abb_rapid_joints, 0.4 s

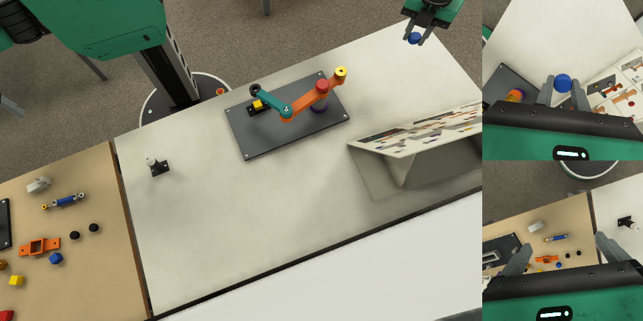R joints 113 64 -79 125 118 -109 67, 399 -290 321, 0 0 -100, 0 100 0, 110. L joints 108 89 -92 70 85 -104 -68, 428 792 209, 1 0 -100, 74 67 1, 29. Torso joints 561. Camera 899 310 891, -36 -5 -93, 23 96 -14
T_ROB_R: MoveAbsJ [113.3,64.5,-79.1,125.4,117.9,-109.2,66.7], vmax, fine, tool0;
T_ROB_R: g_MoveTo 110.0;
T_ROB_L: MoveAbsJ [107.6,89.4,-92.1,70.4,84.7,-104.0,-67.5], vmax, fine, tool0;
T_ROB_L: g_MoveTo 28.9;
Set_torso [560.6];

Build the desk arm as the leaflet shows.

T_ROB_L: MoveAbsJ [105.1,90.5,-90.4,85.6,88.9,-104.0,-52.3], vmax, fine, tool0;
T_ROB_L: g_MoveTo 0.2;
